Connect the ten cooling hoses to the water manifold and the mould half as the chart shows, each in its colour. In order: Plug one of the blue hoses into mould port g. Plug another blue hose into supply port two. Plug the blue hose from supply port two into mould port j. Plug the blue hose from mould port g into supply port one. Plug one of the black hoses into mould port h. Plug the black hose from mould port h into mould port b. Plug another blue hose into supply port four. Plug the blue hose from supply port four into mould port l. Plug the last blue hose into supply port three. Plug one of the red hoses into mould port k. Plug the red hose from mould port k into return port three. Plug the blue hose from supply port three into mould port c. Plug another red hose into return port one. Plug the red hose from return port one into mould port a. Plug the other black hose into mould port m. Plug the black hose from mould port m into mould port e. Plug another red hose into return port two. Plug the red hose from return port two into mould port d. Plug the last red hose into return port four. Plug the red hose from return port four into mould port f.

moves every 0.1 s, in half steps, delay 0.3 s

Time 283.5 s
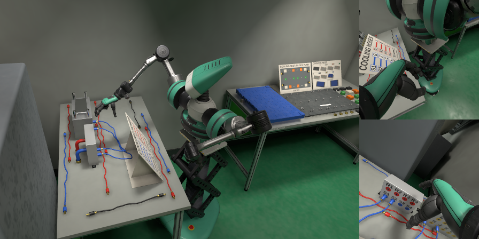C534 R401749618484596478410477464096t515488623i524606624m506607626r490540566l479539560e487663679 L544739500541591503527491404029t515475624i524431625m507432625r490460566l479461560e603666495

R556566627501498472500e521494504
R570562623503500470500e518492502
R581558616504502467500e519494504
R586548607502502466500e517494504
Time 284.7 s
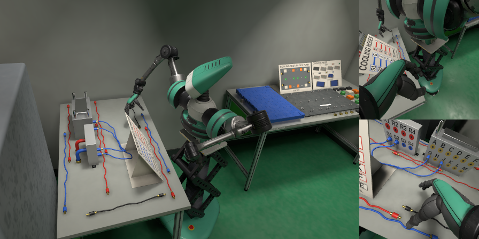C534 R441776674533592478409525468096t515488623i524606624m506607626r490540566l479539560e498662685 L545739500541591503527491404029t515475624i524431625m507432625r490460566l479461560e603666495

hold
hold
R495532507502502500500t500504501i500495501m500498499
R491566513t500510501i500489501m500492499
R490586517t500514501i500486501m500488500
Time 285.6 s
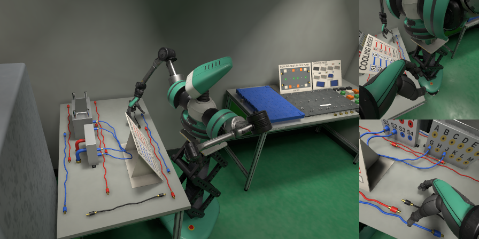C534 R441790677536591478409528469082t515498624i524593626m506597625r490540566l479539560e491672691 L544739500541591503527491404029t515475624i524431625m507432625r490460566l479461560e603666495

Rt500508499i500488500m500488500
Rt500510500i500488500m500488500
R498500500t500511500i500494500m500489500
R496500500t500511500i500496500m500495500
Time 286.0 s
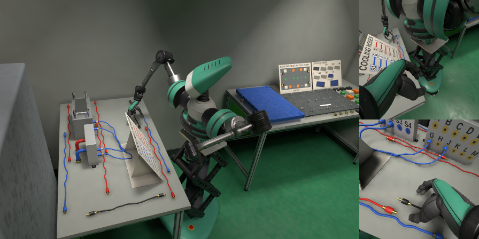C534 R441794678535591477409528470060t515505625i524578626m506581625r490540566l479539560e490674692 L545739500541591503527491404029t515475624i524431625m507432625r490460566l479461560e603666495

Rt500511500m500497500
Rt500503499i500496499m500497499r500500499
Rt501517496i499490498m500490497r500500498l500501498
Rt499503500i500501500m500499500r500501500l501500500
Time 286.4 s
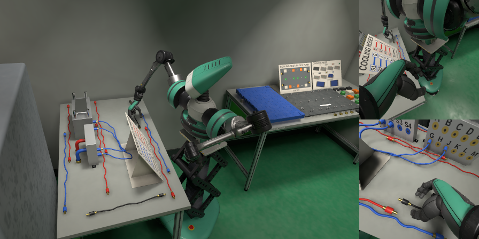C534 R440794678535591477409528470034t515520625i524569626m506570625r490540566l479539560e490674692 L544739500541591503527491404029t515475624i524431625m507432625r490460566l479461560e603666495

Rt500510498i499497499m500497499r500500499l500500499
R502502498498500504500t499495502i500505501m500505502r500500501l500500501
R509508491495500513500
R518516484492500523500i501504501
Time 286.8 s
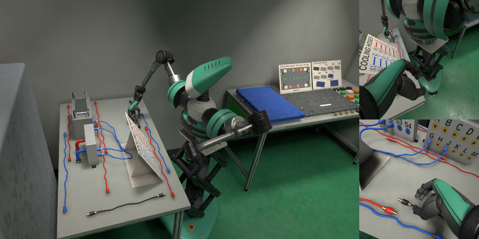C534 R440794678535591478409528470021t515529623i523565625m506565624r490540566l479539559e490674692 L545739500541591503527491404029t515475624i524431625m507432625r490460566l479461560e603666495

R526520479489500531500
R528526477488500536500
R526534477488500534500
R520540480491500525500
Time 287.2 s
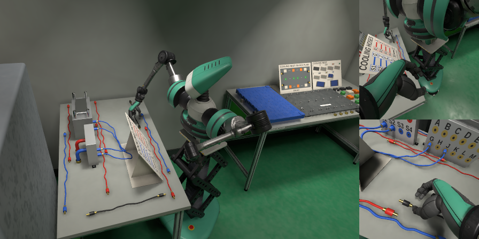C534 R442796676525593474406516469027t515525625i524568625m506568626r490540566l478539560e500680700 L544739500541591503527491404029t515475624i524431625m507432625r490460566l479461560e603666495

R511540487496500515500
R503534494
R500526498
R498516500
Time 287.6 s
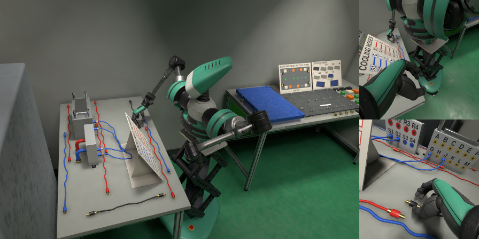C534 R446803672505594467405494469028t515525625i524568625m506568626r490540566l478539560e515695708 L545739500541591503527491404029t515475624i524431625m507432625r490460566l479461560e603666495

Rm500501500
hold
hold
hold
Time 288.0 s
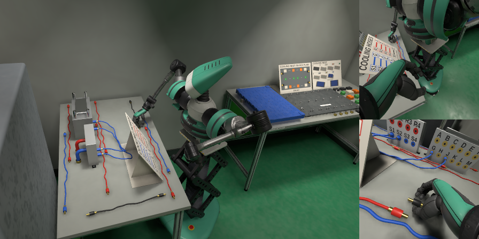C534 R446807671504594467405493469028t515525625i524568625m506568625r490540566l478539560e515698709 L545739500541591503527491404029t515475624i524431625m507432625r490460566l479461560e603666495

R500504502t500505500i500495500m500496500
R498502504
R498502504i500495500m500495500
Rt499505500i500495500m500496500
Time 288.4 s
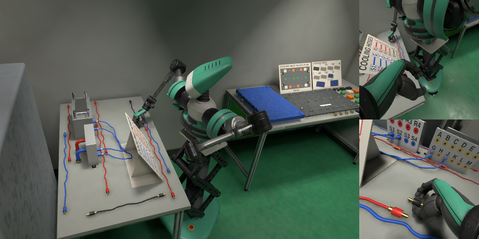C534 R446807671504595468405493469027t515526625i524567625m506568625r490540566l478539560e515698709 L545739500541591503527491404029t515475624i524431625m507432625r490460566l479461560e603666495

Ri500495500m500496501
Rt499502500i500494500m500496501
Rt500499499i499500499m500495500
Rt501505499i499497499m500498499
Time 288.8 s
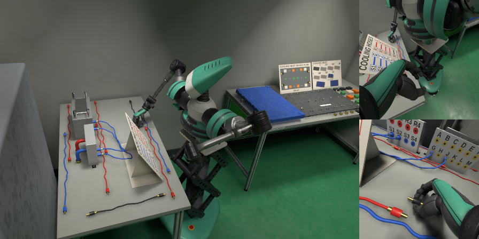C534 R446807671504594467405493469016t515531625i524562626m506563625r490540566l478539560e515698709 L545739500541591503527491404029t515475624i524431625m507432625r490460566l479461560e603666495

Rt502514496i499495498m499496498r500500498l501500498
R502502502t502520494i499491497m499494497r500500497
R502500502t502520493i498490497m499492497l501500497
Rr500500497
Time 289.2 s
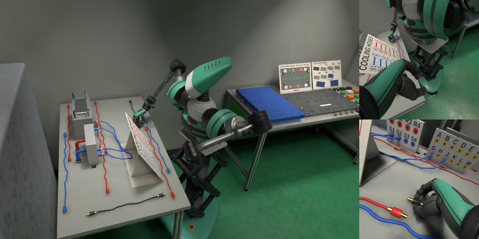C534 R446807671504594467405493469014t515532624i524560626m506562625r490540565l479539559e515698709 L545739500541591503527491404029t515475624i524431625m507432625r490460566l479461560e603666495

R500500502r500500497l500500498
Rt501516495r500500497l500500498
Rt501518494i498489496r500500497l500500498
Rt501513496i499492497m500494497r500500497l501501498
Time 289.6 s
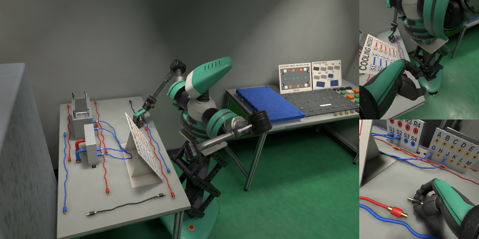C534 R446807672504594467405493469013t515533624i524561626m506562625r490540562l479539556e515698709 L545739500541591503527491404029t515475624i524431625m507432625r490460566l479461560e603666495

Rl500501498
R500496502m500494498r500501498l500501498
R498480500l500501498
R498460498500502500500
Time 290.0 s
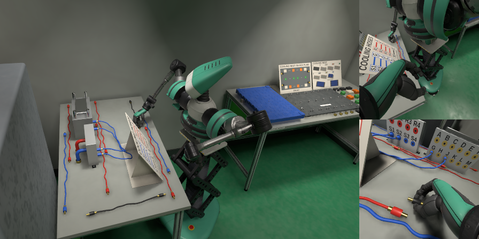C534 R446807672504594468405493469013t515533624i524560625m506562625r491540559l479540553e515698709 L545739500541591503527491404029t515475624i524431625m507432625r490460566l479461560e603666495

R492434497500506500500r499501499l500501499e517452486
R481414496498510500500
R469400493498516502500t501514496m499493497r499501499
R461396490500522502500r500501499
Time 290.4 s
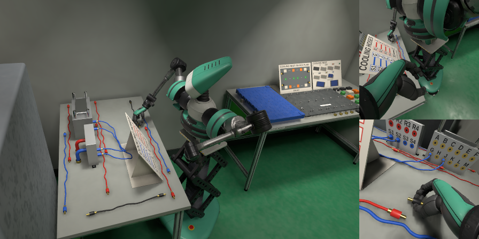C534 R445797672503595468404493472013t515533624i524560625m506562625r490541557l479541551e517691707 L544739500541591503527491404029t515475624i524431625m507432625r490460566l479461560e603666495

R454398487504528502500t502516495i499491497r500502499
R452406485506532503500t502518494i498490497m500492496
R452430485513534505500t502519494
R456456487519534504500t502516495i498492497m500493497
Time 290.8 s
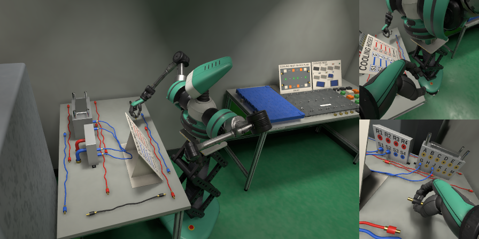C534 R438779670497595469401492485013t515532624i524560625m506562625r490542556l478542551e519676700 L545739500541591503527491404029t515475624i524431625m507432625r490460566l479461560e603666495

R460480488520534502500t502514496i499492498m500494498
R462492488522534500500
R462498488524532499500
R462500488524532499500t502516495i498491497m499492497e432494483
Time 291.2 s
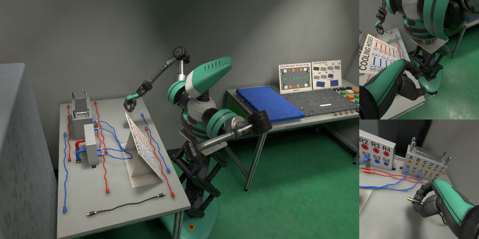C534 R427768668489598483401491511013t515532624i524560626m506562625r490543556l478542551e517668695 L545739500541591503527491404029t515475624i524431625m507432625r490460566l479461560e603666495

R460500488522534498500t501514496i499492497m499493497e426502482
R458500488518536498500t502516495e424512486
R456500487510538499500t502518494i498491497m500492496
R455500489504540502500t502519494
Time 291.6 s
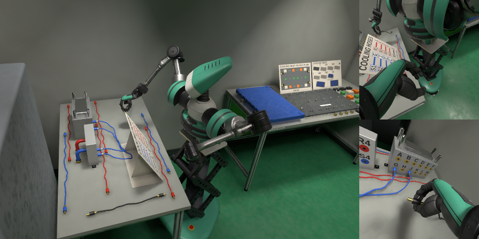C534 R420768666489599500405489530013t515532624i524560626m506561625r490543556l478542551e503666691 L544739500541591503527491404029t515475624i524431625m507432625r490460566l479461560e603666495

R455500491497538506500
R457500491491536511500
R459500492486534516500
R461502492484532518500
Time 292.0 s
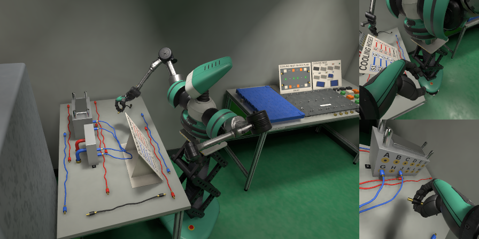C534 R411768664489599506417487555013t515533624i523560626m507561625r490543556l478542551e490673691 L544739500541591503527491404029t515475624i524431625m507432625r490460566l479461560e603666495

R461508492484530520500t502516495i499491497m499493497
R457516491486530522500t502513496i499493497m499494497
R450536487490534519500
R448554486492534517500i499492497
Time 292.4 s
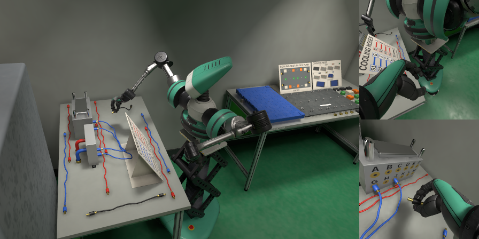C534 R402769662478597499434486574013t515533624i523560626m506562625r490543556l478542551e484682694 L545739500541591503527491404029t515475624i524431625m507432625r490460566l479461560e603666495

R448572486495532513500t502514496
R453578489499530508500t502516495m500493497
R461576490501526506500t502518494i498491497m500492497
R469564491502520504500t502519494i498490497
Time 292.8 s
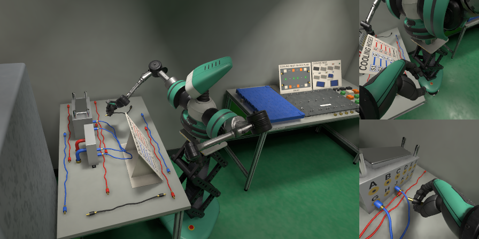C534 R391779660466594500455484588013t515532624i524560625m506562625r490543556l478542551e473706695 L544739500541591503527491404029t515475624i524431625m507432625r490460566l479461560e603666495

R479542490502512502500m499491497
R489520493m499491496
Rt503516495i499491497m500492497
Rt502513496i499493498m500494497
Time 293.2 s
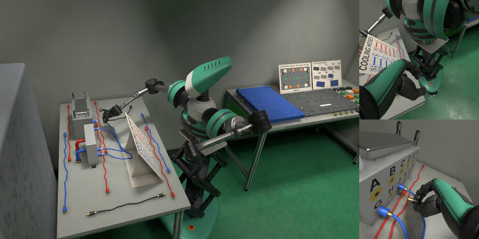C534 R384792658465594505470483594013t514533624i524560626m506562625r490543556l478542551e470734689 L544739500541591503527491404029t515475624i524431625m507432625r490460566l479461560e603666495

hold
hold
hold
R502498498
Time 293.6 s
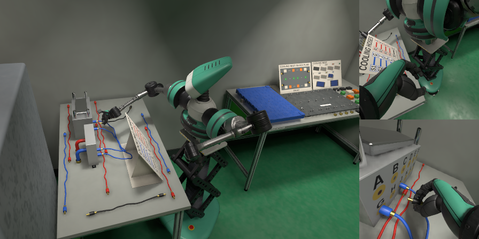C534 R384793658465593506470483594013t515532624i524560626m506562625r490543556l478542551e470735688 L545739500541591503527491404029t515475624i524431625m507432625r490460566l479461560e603666495

hold
R502498500
hold
hold
R485504494500502502500
